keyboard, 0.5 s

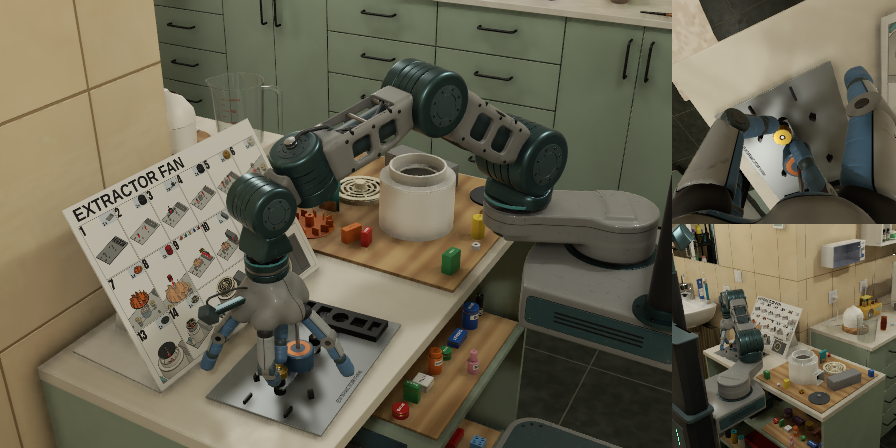R -96 742 949, 3 100 1, 12 -2 99, 27, tips 0 -22 157, 101 0 154, 0 24 157, -101 0 154. Base. Camera 797, -1 47 88, 100 1 0

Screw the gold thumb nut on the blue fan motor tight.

> w2 q31 thumb 0 -2 1 index 21 0 -15 ring -21 0 -14
